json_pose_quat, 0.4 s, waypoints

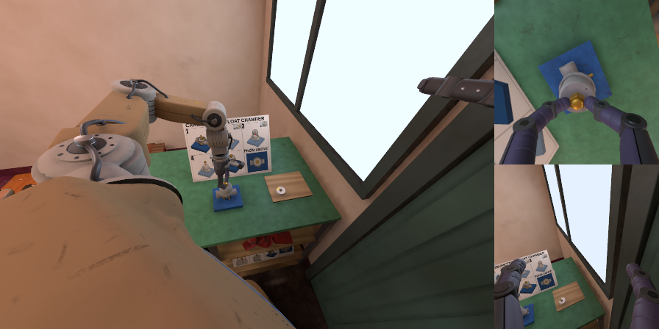R 386 11 594, 74 62 -27, 60 -79 -16, 126, tips 0 -74 146, 0 74 147. L 291 458 122, 0 -1 -100, -80 -60 0, 16, tips 0 18 146, 0 -15 147. Base. Head 49 45. Camera 71 64 670, 47 53 -70, 75 -66 0
{"right": {"position": [0.386, 0.011, 0.594], "rotation": [0.252, -0.769, -0.208, -0.550], "gripper": 0.126, "thumb": [0.000, -0.074, 0.146], "index": [0.000, 0.074, 0.147]}, "left": {"position": [0.291, 0.458, 0.122], "rotation": [0.002, 0.894, -0.448, 0.002], "gripper": 0.016, "thumb": [0.000, 0.018, 0.146], "index": [0.000, -0.015, 0.147]}, "base": [0.000, 0.000, 0.000], "head": [0.852, 0.779]}

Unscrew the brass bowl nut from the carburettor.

{"right": {"rotation": [0.252, -0.768, -0.208, -0.550]}, "left": {"position": [0.291, 0.457, 0.122], "gripper": 0.030, "thumb": [0.000, 0.024, 0.146], "index": [0.000, -0.023, 0.147]}, "head": [0.850, 0.778]}
